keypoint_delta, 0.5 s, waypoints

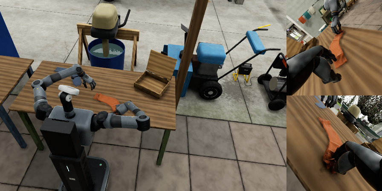R -113 1508 1202, -1 100 6, -22 -6 97, 2, tips 17 42 120, 25 60 123, 6 60 123, -14 59 121. L -405 1427 1428, 3 100 -1, -96 3 28, 46, tips 17 -16 124, 26 -78 125, 6 -78 125, -15 -78 121. Base. Camera 1524, 5 72 69, 100 -7 0

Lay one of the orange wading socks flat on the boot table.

R500503504499499503501500494t505529484i498479492m500489497r500495500 L500501501505499498496500501t500500500i500500500m500500500r500500500 B500500500
